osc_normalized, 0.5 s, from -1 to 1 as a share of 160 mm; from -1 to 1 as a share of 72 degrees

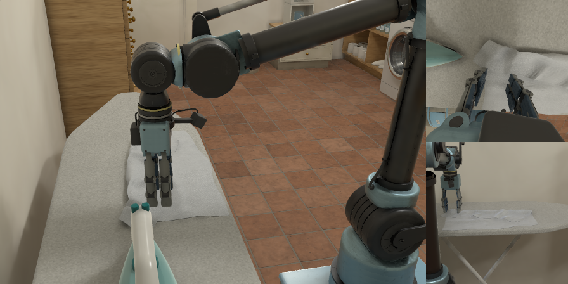R 295 497 937, 0 0 -100, 99 -15 0, 52. Camera -471 543 1409, 88 -18 -44, -20 -98 0

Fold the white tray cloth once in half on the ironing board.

[0.017, -0.013, -0.197, 0.000, 0.001, 0.014, 0.14]
